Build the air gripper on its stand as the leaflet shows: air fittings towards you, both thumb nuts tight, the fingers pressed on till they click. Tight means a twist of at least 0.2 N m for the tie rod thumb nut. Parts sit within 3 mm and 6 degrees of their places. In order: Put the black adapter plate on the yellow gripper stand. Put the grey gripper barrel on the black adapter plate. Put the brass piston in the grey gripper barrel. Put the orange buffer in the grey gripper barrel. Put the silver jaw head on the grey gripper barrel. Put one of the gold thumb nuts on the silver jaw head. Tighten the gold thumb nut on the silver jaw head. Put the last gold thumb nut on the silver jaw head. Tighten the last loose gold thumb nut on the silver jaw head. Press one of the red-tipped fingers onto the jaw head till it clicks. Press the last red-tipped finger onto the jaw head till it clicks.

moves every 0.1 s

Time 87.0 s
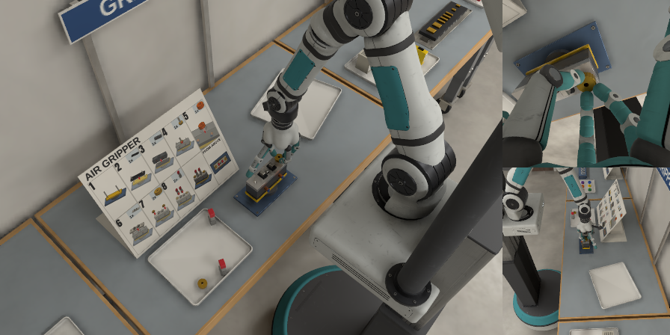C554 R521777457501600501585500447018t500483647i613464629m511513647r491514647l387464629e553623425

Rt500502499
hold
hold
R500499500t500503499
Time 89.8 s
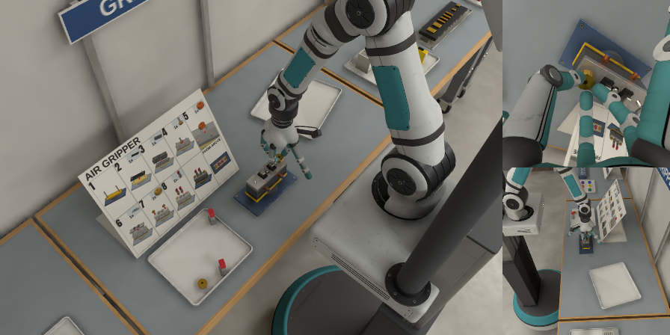C554 R521776457500600499414500449016t500484647i613464629m509513646r491513646l387464629e554622425

R501499500500447500500
R501499500500447500500
R501499500501447500500
R501500500501447500500
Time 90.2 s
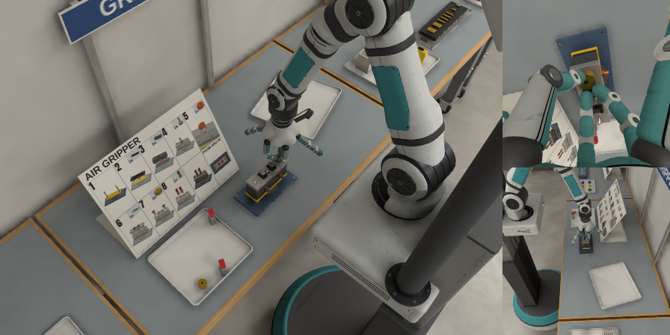C554 R521776457501600499466499406016t500484647i613464629m509513646r491513646l387464629e554622425

R501500499500447500500
R502499500500447500500
R502500500500453500500
R502503500500472500500
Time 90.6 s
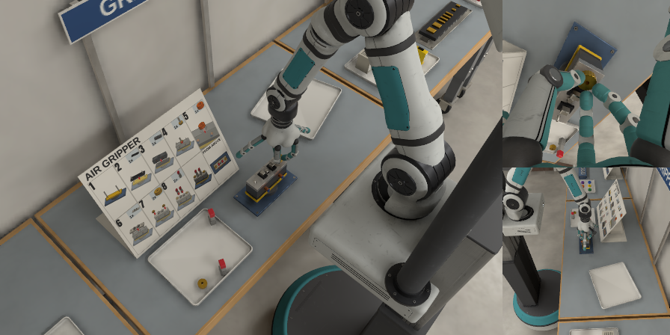C554 R521776457501600500548500412016t500484647i613464629m509513646r491513646l387464629e554622425

R501505500500495500500
R501504500500522500500
R501503500500543500500
R501503500500553501500m500501501r499500500
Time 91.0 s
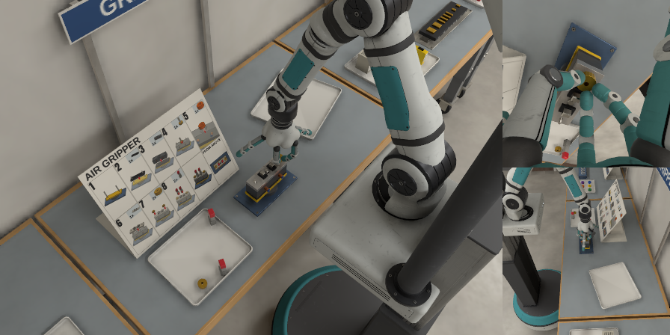C554 R521777457501600500536500407016t500484647i613464629m510512646r491513646l387464629e553623425

R501503500500554501500
R501503500500554500500
R501503500500555500500r499500501
R501503500500555500500m500502502
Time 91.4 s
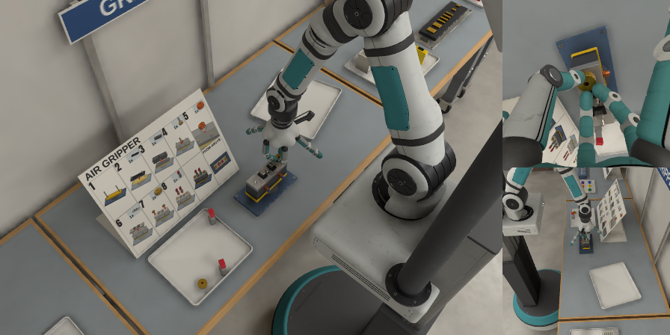C554 R521777457501600500451500413016t500484647i613464629m510512646r491513646l387464629e553623425

R502503499500554500500
R502503499499554500500m499503502
R502503499499554501500
R502503500500554500500m500504502
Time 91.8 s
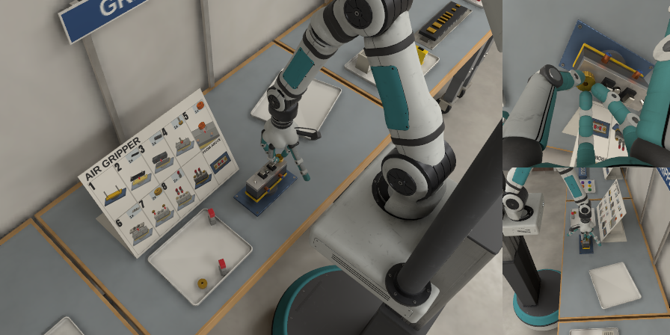C554 R521777457500600499404500472016t500484647i613464629m509512646r490513647l387464629e554623426

R501503499500554500500
R501504499500555500500m501504502
R502503499500555500500r501500499
R501503499500554500500
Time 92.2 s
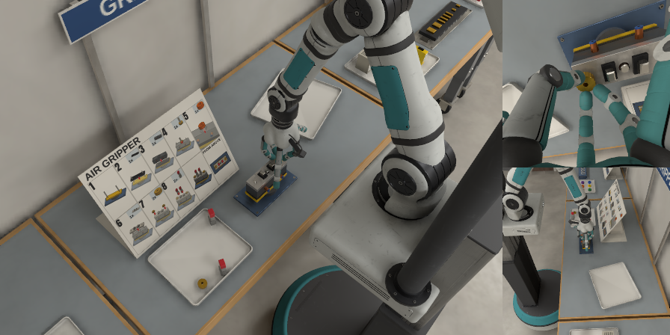C554 R521777458500600500413500549018t500484646i613464629m510516648r490514647l387464629e553623426

R501503499499554501500
R501502499500554501500m500499499
R501502499500554500500
R500502499500554500500m500498499
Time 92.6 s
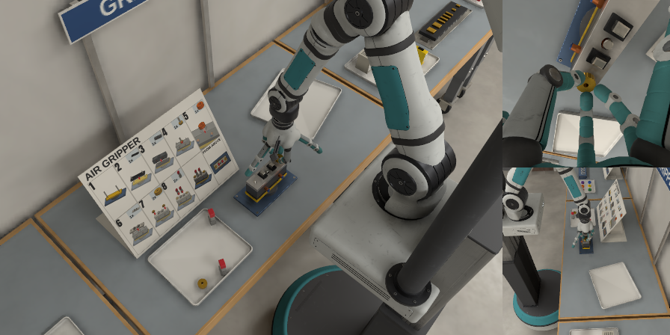C554 R521777457500600500472500596019t500484646i613464629m510516648r490515647l387464629e553623425

R501502499500554501500m500498499
R501502499500553501500m499497499r501498499
R501502499500553501500m499497498r501497499
R501502499500552500500t500499501m499496498
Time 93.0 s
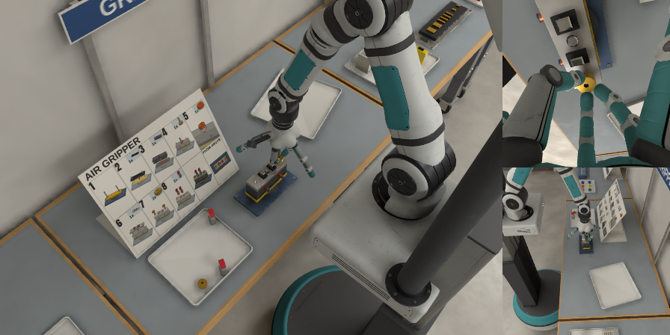C554 R521777457499600501547499588019t500484646i613464629m510515648r490515647l387464629e553623425

R501502499500552500500r501496499
R501503499500553500500m498496498
R501503499500553501500
R501502499500554501500r500496499
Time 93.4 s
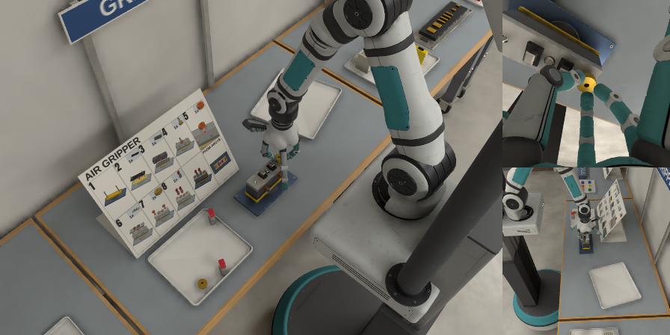C554 R521777457500600501595500532018t500484647i613464629m511515647r491515647l387464629e553623425

R501502500499554500500m497496498r500495499
R500503500499554500500m497496498
R500503500500552500500m497496498
R500503499500535500500
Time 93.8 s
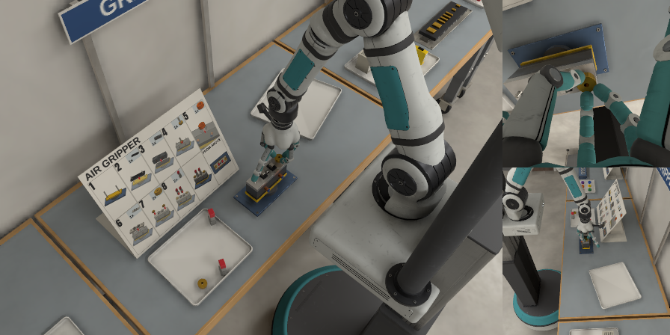C554 R521777457501600500590500457018t500483647i613464629m511514647r491514647l387464629e553623426

R500503499500514500500m497496498r500495498
Rm496496498
R501503500500501500500
R501502500t500501500m496496498
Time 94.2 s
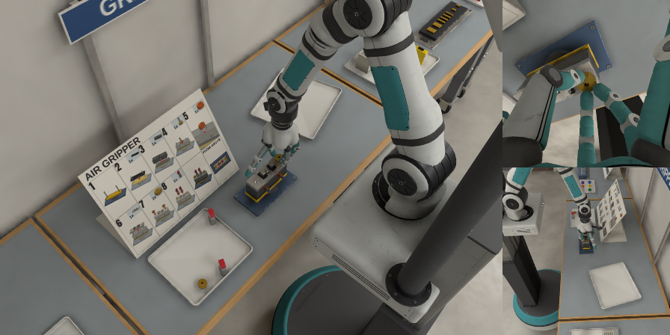C554 R521777457501600500584500446018t500483647i613464629m510513647r491513646l387464629e553623425

R500499500m496496498r499495499
R500496500500498500500
R500497500500481500500t500501499
R501498499500461500500r501499500
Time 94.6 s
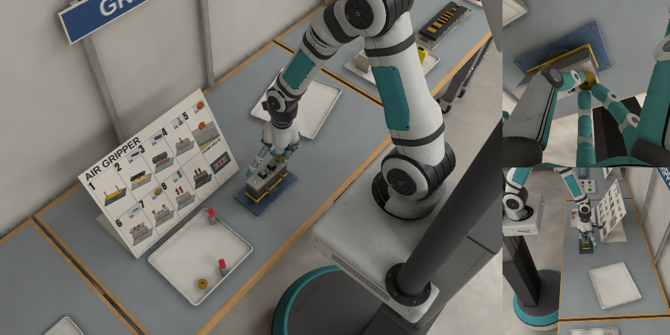C554 R521776457501600500590499456014t500484647i613464629m508513646r489510646l387464629e554623425

R501499500500450500500r501501500
R501499500500448500500m499497498r501503500
R501499500500447501500m500497498r501504500
R500499500500447501500
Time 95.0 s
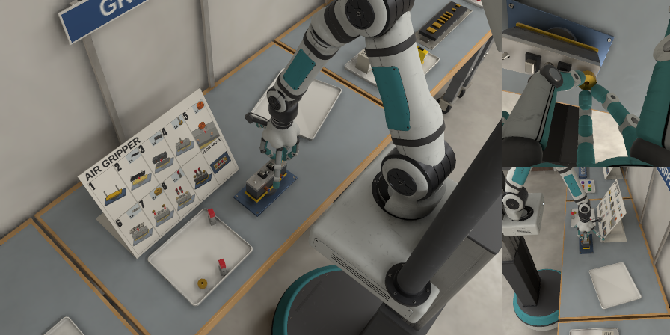C554 R521776457500600501595500530014t500484646i613464629m507512645r491512646l387464629e554622425

R501500500500447500500m502500500
R502500500500447500500m502502502
R502499500500447500500
R502499500500447500500m501502501
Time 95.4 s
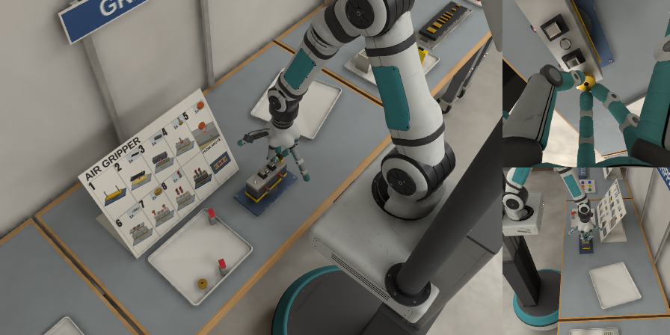C554 R521776457500600501546500589016t500484646i613464629m509512646r491513646l387464629e554622425

R501499500500447500500
R501500500500448500500
R501500500500448500500
R502499500500447500500
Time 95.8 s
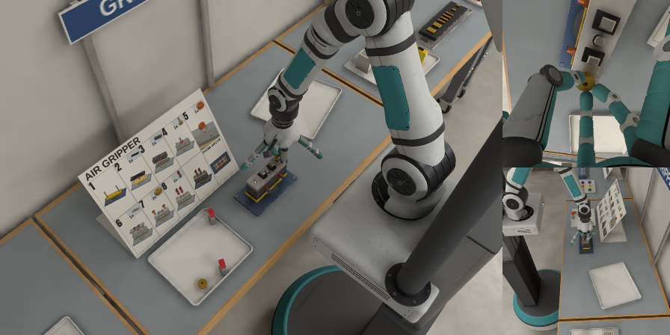C554 R521776457499600500480500598016t500484646i613464629m509513646r491514646l387464629e554622425

R502499499500447500500
R501499499500447500500
R501499500500447500500
R501499500500447500500
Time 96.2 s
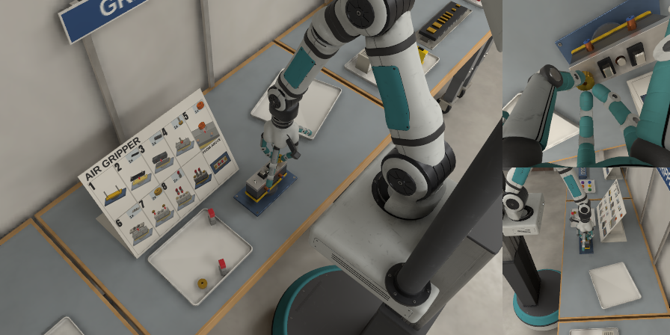C554 R521776457499600499417500555016t500484646i613464629m509513646r491514646l387464629e554622425

R501500500500447500500
R501500500500447500500
R501499500500447500500
R501499500501447500500
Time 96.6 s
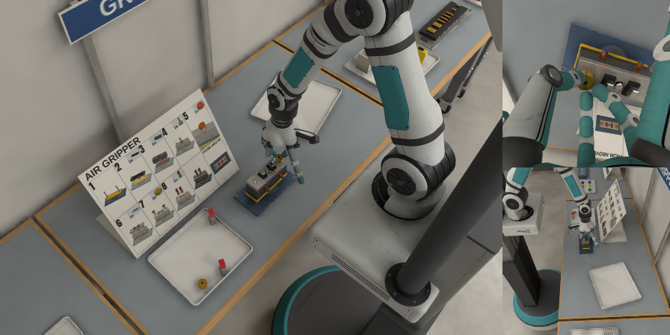C554 R521776457500600499402500480016t500484646i613464629m509513646r491514646l387464629e554623425

R501499500501447500500
R502499499500448500500
R502499500500448500500
R501499500500447500500
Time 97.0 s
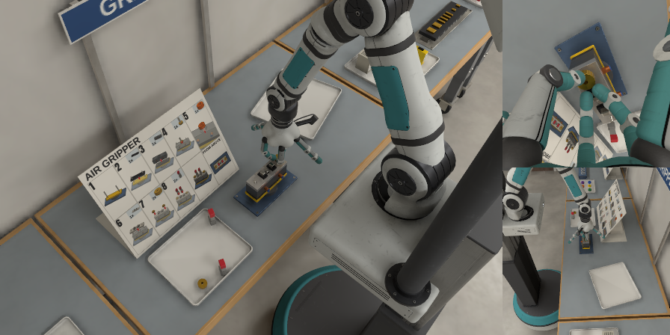C554 R521776457501600499445500417016t500484646i613464629m509513646r491514646l387464629e554623425

R501499500500447500500
R501500500500447500500
R502500500500447500500
R502500500500450500500
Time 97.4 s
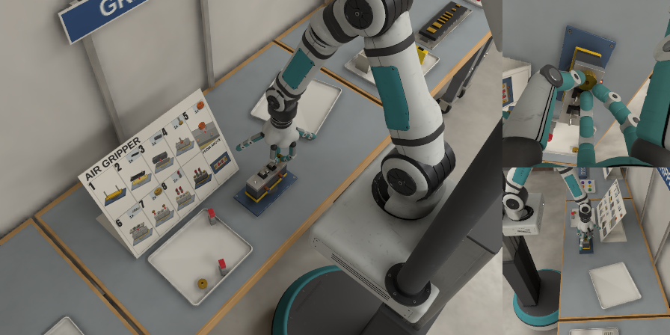C554 R521776457501600500520500402016t500484646i613464629m509513646r491514646l387464629e554623425

R502502499500467500500
R501505499500490501500
R501505500500518501500
R501504500500540500500
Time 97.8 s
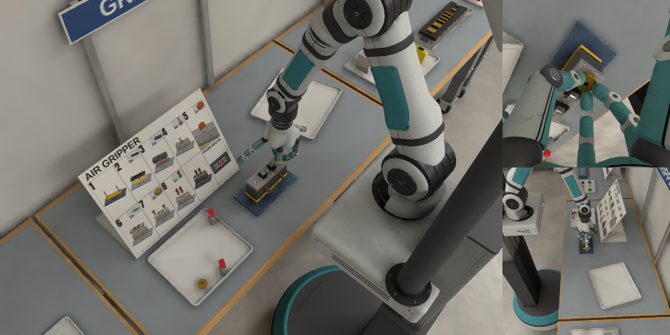C554 R521777457501600500546500411016t500484646i613464629m510512646r491514646l387464629e553623425

R501503500500551500500t500499501r500499501
R501503500500554500500t500501500r500499500
R501504500500555500500t500504498i498500502m498498499r502496498l503501503
R501504500500554500500t500505498i495501504l505502505
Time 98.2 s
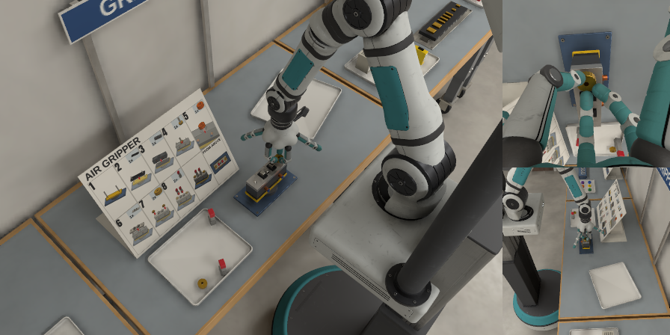C554 R521777457501600500473500404015t500485646i613464629m510512645r491513646l388464629e553623426

R501503500500554501500i493502506m497498499l506502505
R502503499499554501500i494502505l506502505
R502504499499554500500i494502505l506502505
R501504499499554500500i494502505l506502505
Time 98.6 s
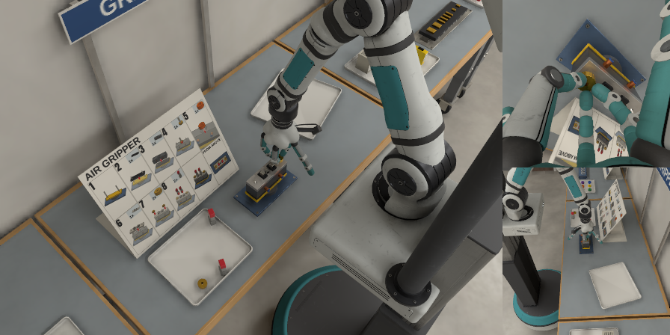C554 R521777458500600499413500451013t500487645i606466635m509512645r491512645l394466635e553623426

R501504499500554500500i494502505m498498499l506502504
R502504499500555500500t500502499i496501503l505501503
R501504499499555500500i500500499m499499499r501499499
R501504499499554501500t500501499i502499498l503501502
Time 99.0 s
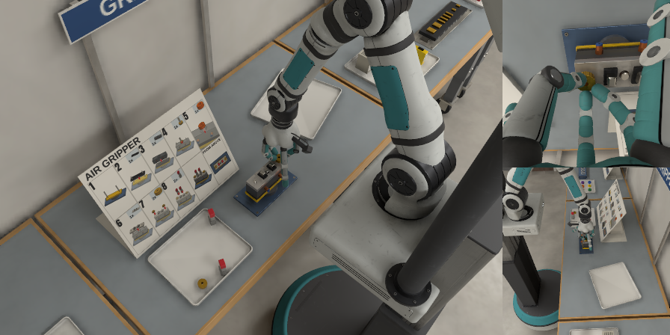C554 R521777458500600499404500527012t500487645i600467640m509512645r491511645l401468640e553623426

R501504499500554501500i504499497
R501504498500554500500t500503499m498498499r503498499
R501503498500554500500t500506498i503499498m497496498r504496498l503501502
R501503498500554500500t500507497i501500499m496494497r505494497l503501502
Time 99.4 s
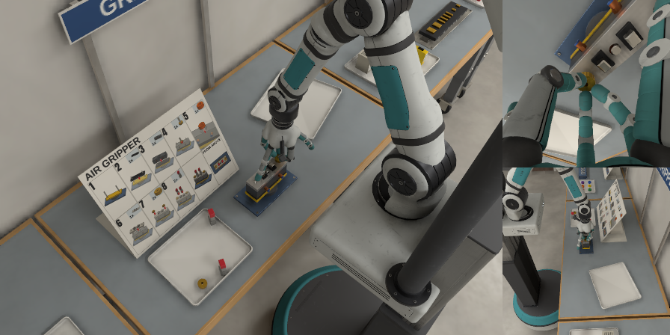C554 R521777458500600500450500587013t500487645i601467639m508512645r491512645l403469641e553623426

R501504498499555501500l504501502
R501504499499555501500t500505497i499500501m498496498r504496497
R501504499500553500500t500503498i496501502m499497499r503497498
R500504498500552500500t500502499m499498499r502498499l502501501
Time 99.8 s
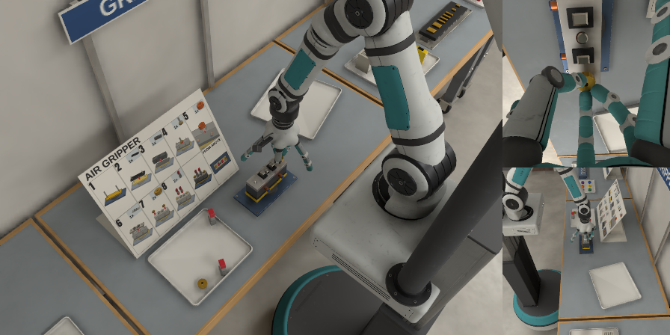C554 R521777458500600501526499597012t500487645i600467640m508512645r491511645l407470644e553623425

R500504498499552501500i498501501
R500504499499552501500i497501501l501500500
R500504499500552500500i497501502
R500504499500553500500l499499499
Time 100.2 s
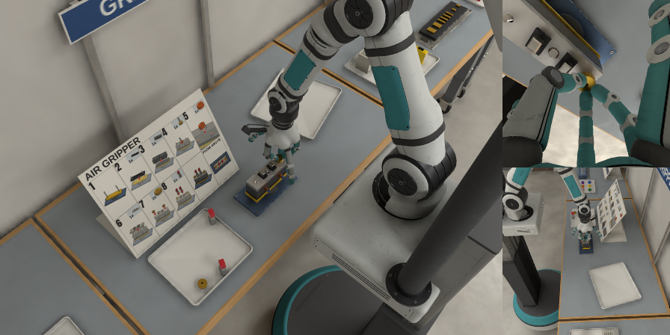C554 R521777458500600501585499553012t500487645i595469642m508512645r491512645l409470644e553623425

R500504499500554501500
R500504499499555501500
R500504499499555501500
R500504499500554500500i501500499l498500499
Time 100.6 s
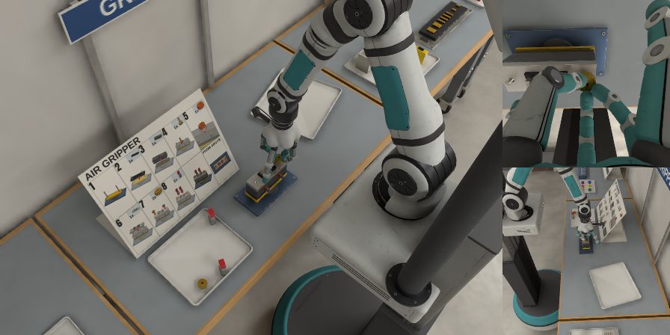C554 R521777457500600501597500477012t500487645i594469643m509512645r492512645l408470643e553623425

R500504499500538500500
R500504499500517500500
Ri499500500
hold
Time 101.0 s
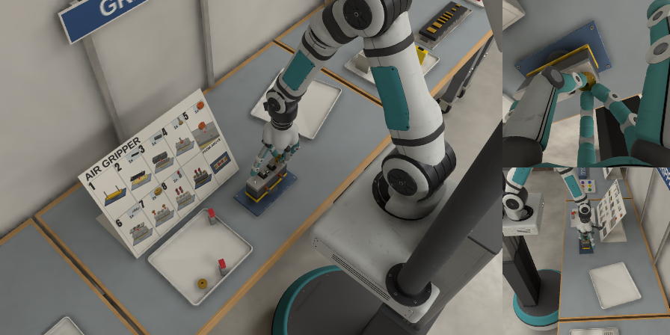C554 R521777457501600501584499446012t500487645i595469642m509512645r492512645l406470643e553623425

R500504500500501501500
R500502500
R500499500
R500498500500485500500
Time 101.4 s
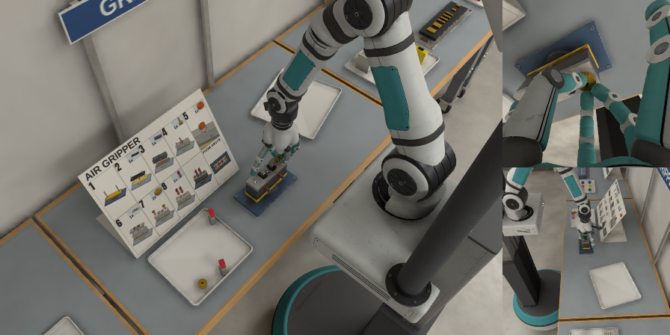C554 R521777457501600501584500446012t500487645i593470643m509512645r492512645l406470643e553623425

R500498500500464500500t500501499i502500499m498499499r500498499
R501499500500451500500m499499500l498499499
R501499500500448500500t500499500i504499498l496499498
R501499500500447500500i504498498l495498498
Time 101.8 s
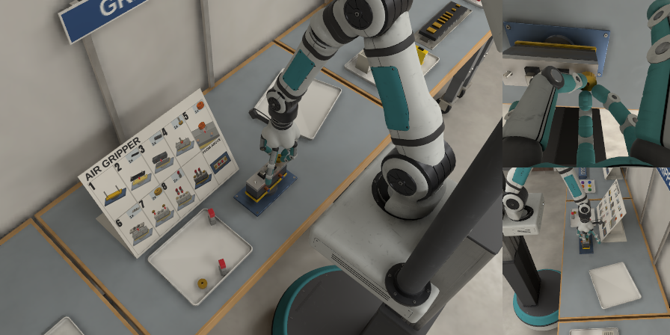C554 R521777457501600501600499507013t500488644i595469642m508514646r490511645l405469642e553623425

R501499500500447500500t500496502i509497494m502500500r500502501l491497494
R501500500500447500500i512496491l488496491
R501499500500507500500i512496491m502500501r500502502l487496489
Ri509497493m500500501
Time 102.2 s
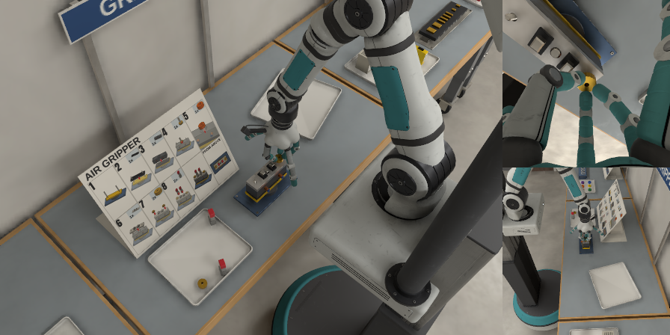C554 R521777457500600501584499555016t500484646i606465634m510513646r490513646l393465634e554623425

Ri506498495
Rr500499500
Ri502499498r500499499
hold
R502497499
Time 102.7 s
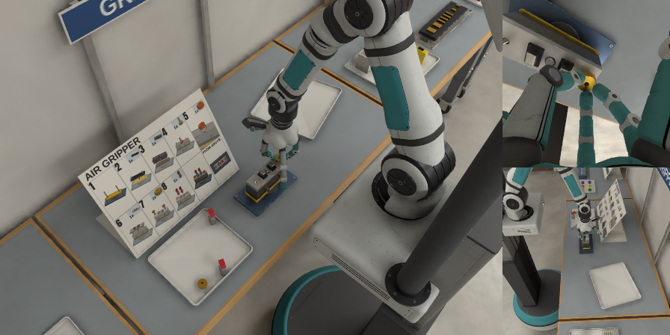C554 R521776457501600501592499539016t500484646i612463629m510513647r490513647l388464629e554623425

R502493499500497500500
R502494500500480500500
R501497500500460500500
R501499500500450500500
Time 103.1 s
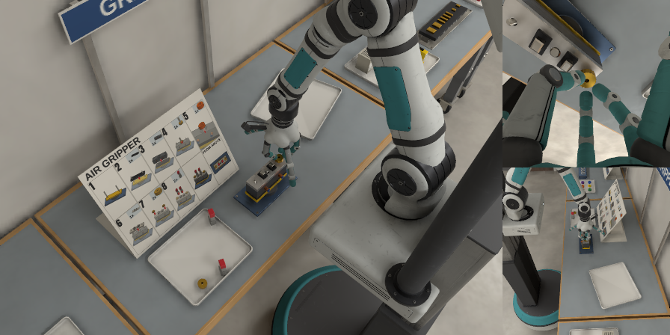C554 R521775457500600501583499556016t500484646i612463629m510513647r490513646l388464629e555622424

R501499500500448500500
R502500500500448500500
R502500500500449500500
R502499500500450500500
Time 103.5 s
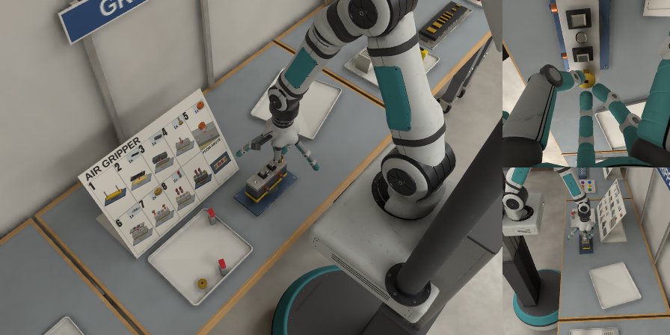C554 R521775457499600501511499599016t500484646i612463629m510513647r490513646l388464629e555622424

R501499500500450500500
R501499500500450500500
R501500500500449500500
R502500500500448500500
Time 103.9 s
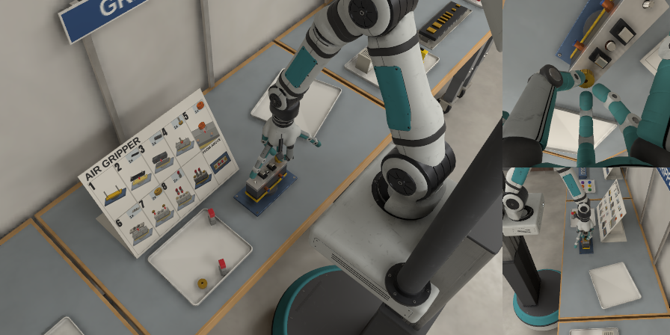C554 R521775457499600500441499581016t500484646i612463629m510513647r490513646l388464629e555622424

R502499500500447500500
R501499499500447500500
R501499499500448500500
R501499500500448500500
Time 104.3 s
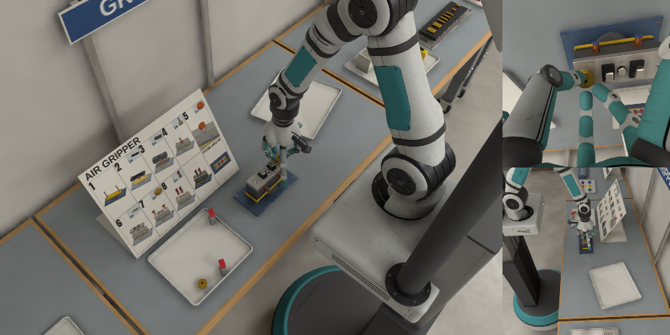C554 R521775457499600499403499525016t500484646i612463629m510513647r490513646l388464629e555622424

R501499500500447500500
R501500500501447500500
R501500500501447500500
R502499500500446500500
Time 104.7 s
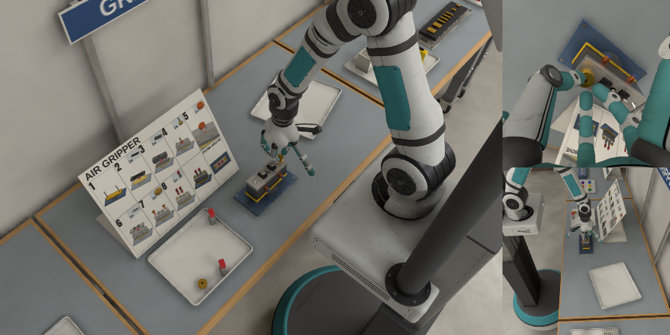C554 R521775457500600499419500441016t500484646i612463629m510513647r490513646l388464629e555622424

R502499500500445500500
R501499500500445500500
R501499499500445500500
R501499500500445500500
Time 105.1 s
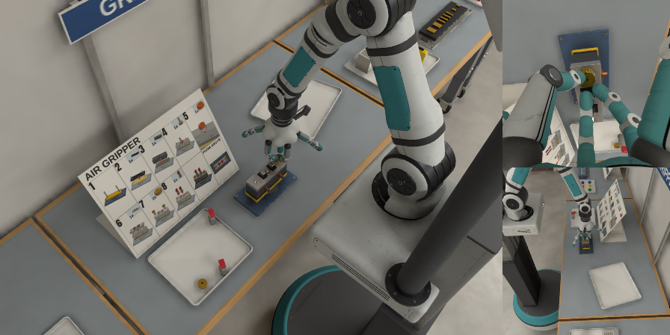C554 R521775457501600499477499403016t500484646i612463629m509513647r490513646l388464629e555622424

R501499500500445500500
R501500500500447500500
R502505500500465500500
R502510500500489501500
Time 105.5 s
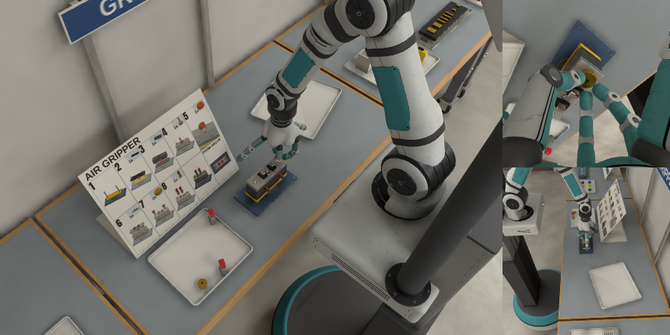C554 R521776457502600500555499416016t500484646i612463629m509513647r490513646l388464629e554623425

R501508500500518501500
R501503500500540500500
R501503500500551500500t500499501
R501503500500554500500
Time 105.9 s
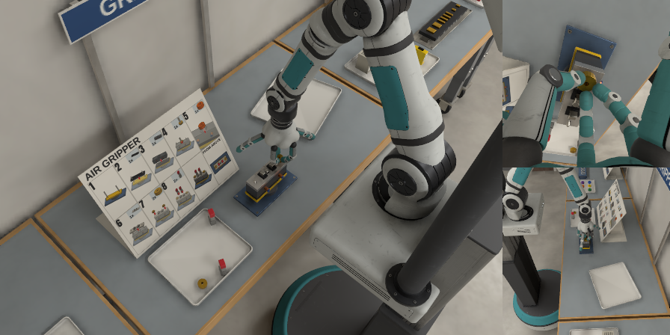C554 R521777457501600499512499401016t500484646i612463629m510513647r491513646l388464629e553623426

R502503499500555500500
R502503499500554500500
R502503499500554500500t500499501
R502503499500554500500r500501501
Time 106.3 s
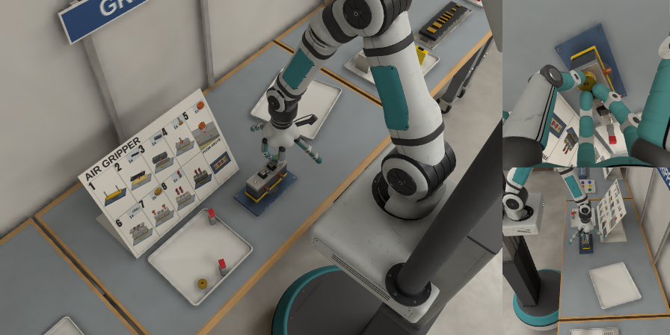C554 R521777457501600499438500421016t500484646i612463629m510513646r490513646l388464629e553623426

R502503499499554501500
R502504499499554501500t500498501
R502504499500554500500
R501503498500554500500
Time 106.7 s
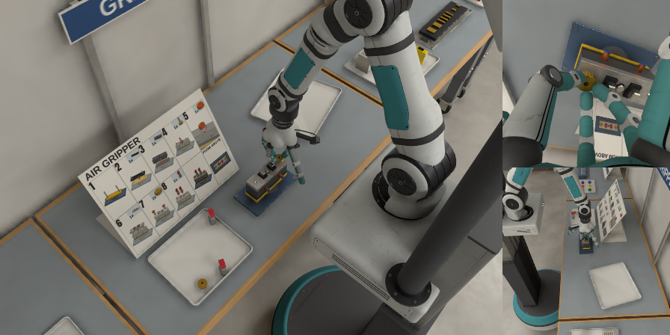C554 R521777458499600499402499478016t500484646i612463629m510513647r490514647l388464629e553623426

R501503499499554500500m499501500r500499499
R502503499499554500500
R502503499500554501500
R502503499500554501500m500502501
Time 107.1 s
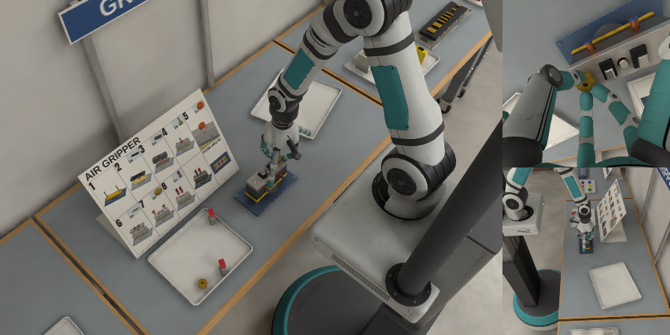C554 R521777457499600500421499561017t500484647i612463629m509513646r490514647l388464629e553623426

R502503499500554500500
R501503499499553500500r501498499
R501503499499551500500
R502503499500551500500m501501501
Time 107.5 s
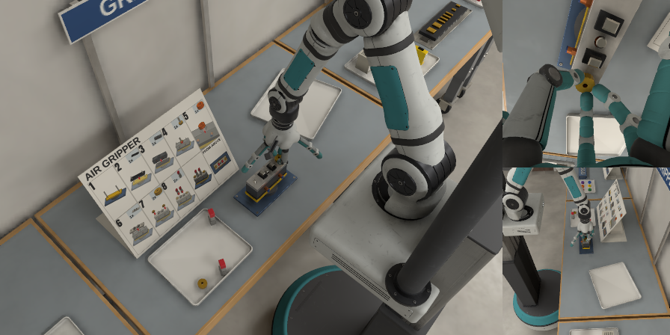C554 R521777458499600500485500599019t500482647i612463629m509514647r490515647l388464629e553623426

R502502499500552500500r501497499
R502502498500552500500t500501500
R502502498500551500500t500502500r500496500
R501502498500551500500t500503499r500495499
